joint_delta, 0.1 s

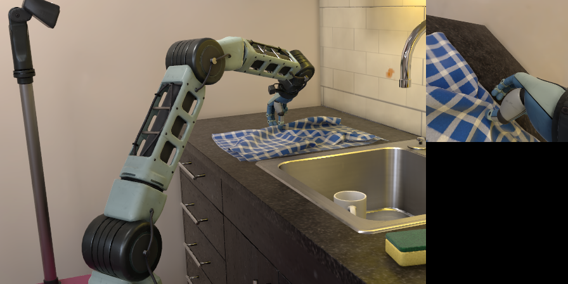R joints -37 33 -9 71 44 65 -81, 833 407 938, 0 1 -100, -11 99 1, 28, tips 12 19 105, 20 59 105, 5 59 105, -8 34 56, -18 33 50. Camera 120 -1283 1328, 28 93 -23, 95 -30 -6

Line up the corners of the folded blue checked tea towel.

R516518498427496523527520t500489500i500511500m500511500r500500500l500500500
